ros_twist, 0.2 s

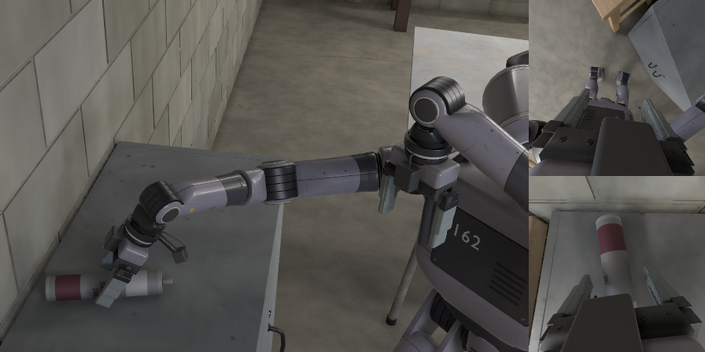R 669 -461 35, 46 -25 -85, -50 -86 -2, 94. L 339 -40 300, 0 0 -100, 0 -100 0, 94. Camera 1081 465 935, -54 -64 -55, -78 62 5

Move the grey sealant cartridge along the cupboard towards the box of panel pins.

right_twist: {linear: {x: 0.000, y: 0.000, z: 0.000}, angular: {x: 0.00, y: 0.00, z: 0.00}}
right_gripper: {position: 0.054}
left_twist: {linear: {x: 0.000, y: 0.000, z: 0.000}, angular: {x: 0.00, y: 0.00, z: 0.00}}
left_gripper: {position: 0.094}
